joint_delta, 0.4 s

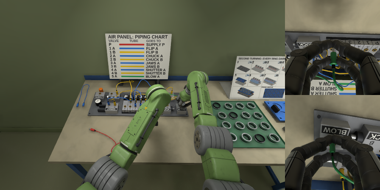R joints 7 26 46 26 36 -103 -75, 684 -254 82, 23 4 -97, -18 98 0, 0, tips 18 -5 145, 18 5 146, -18 7 146, -18 -9 146. L joints -33 0 66 48 23 -113 -22, 573 -56 148, 43 1 -90, 0 100 1, 0, tips 18 6 146, 18 -7 146, -18 -9 147, -18 15 147. Torso joints 781. Base. Head 0 46. Camera 111 0 750, 70 0 -72, 0 -100 0

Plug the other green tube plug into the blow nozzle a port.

R500514484488499502499500t500525485i500464475m500462474r500538475 L501504498497500500499501t500497499i500505498m500507498r500490496 B500500500
